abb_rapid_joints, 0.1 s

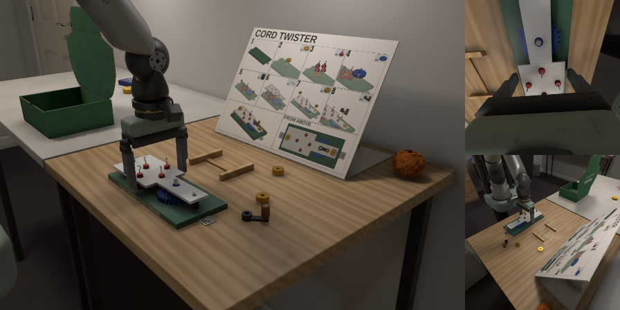R joints 21 17 14 129 -8 34 -91, 415 -50 36, 0 0 -100, -100 -1 0, 102. Torso joints 482. Camera 49 -727 383, 59 72 -38, 77 -64 -2
MoveAbsJ [20.6,17.1,14.5,129.2,-7.7,34.4,-90.9], vmax, fine, tool0;
g_MoveTo 101.7;
Set_torso [481.8];

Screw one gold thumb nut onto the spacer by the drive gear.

MoveAbsJ [21.1,15.7,14.9,128.7,-6.9,36.2,-91.6], vmax, fine, tool0;
